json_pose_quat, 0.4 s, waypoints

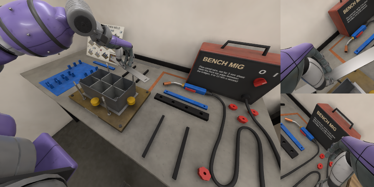R 491 -249 255, -1 0 -100, 96 29 -1, 63, tips 15 7 124, 23 86 126, 6 86 125, -10 40 66. L 487 304 209, 9 -4 -99, -97 24 -10, 14, tips 15 -32 124, 21 -59 125, 5 -63 125, -12 -54 120. Base. Camera 172 42 434, 60 36 -71, 52 -85 0
{"right": {"position": [0.491, -0.249, 0.255], "rotation": [0.001, -0.595, -0.804, 0.002], "gripper": 0.063, "thumb": [0.015, 0.007, 0.124], "index": [0.023, 0.086, 0.126], "middle": [0.006, 0.086, 0.125], "ring": [-0.010, 0.040, 0.066]}, "left": {"position": [0.487, 0.304, 0.209], "rotation": [0.025, -0.614, 0.787, -0.046], "gripper": 0.014, "thumb": [0.015, -0.032, 0.124], "index": [0.021, -0.059, 0.125], "middle": [0.005, -0.063, 0.125], "ring": [-0.012, -0.054, 0.120]}, "base": [0.000, 0.000, 0.000]}

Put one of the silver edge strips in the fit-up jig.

{"right": {"position": [0.491, -0.250, 0.255]}, "left": {"position": [0.484, 0.395, 0.202], "rotation": [0.023, -0.709, 0.705, -0.023], "gripper": 0.000, "thumb": [0.018, -0.061, 0.111], "index": [0.020, -0.046, 0.119], "middle": [0.005, -0.053, 0.121]}}
